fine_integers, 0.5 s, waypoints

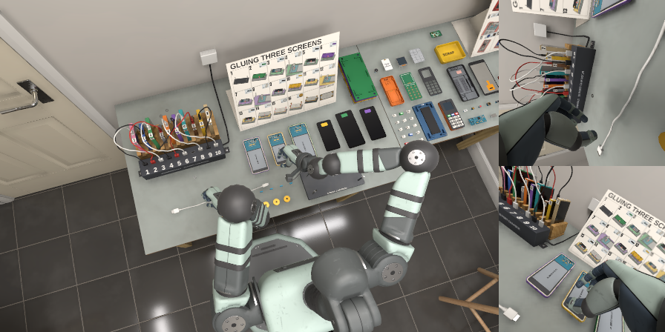R 478 -83 97, -1 34 -94, 100 3 0, 12, tips 13 22 105, 13 56 106, 5 37 62, -8 34 55. L 415 213 71, 2 56 -83, -100 -6 -6, 9, tips 12 -24 105, 13 -55 105, 5 -37 62, -8 -34 56. Base. Camera 196 148 1253, 25 -9 -96, -28 -96 2
47831,-8292,9726,-20052,-20581,-3542,1154,1269,2228,10490,1293,5616,10562,467,3669,6230,-830,3411,5541,41487,21285,7132,-19468,17917,5288,893,1249,-2415,10475,1282,-5470,10527,532,-3665,6233,-820,-3375,5567,0,0,0

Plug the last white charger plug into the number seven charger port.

47501,-8450,9554,-20330,-20325,-3589,1155,1281,2245,10518,1281,5595,10560,456,3672,6244,-829,3420,5542,41070,21302,6824,-18884,18205,5851,863,1246,-2493,10474,1273,-5484,10526,523,-3687,6196,-825,-3392,5495,-2,0,-3
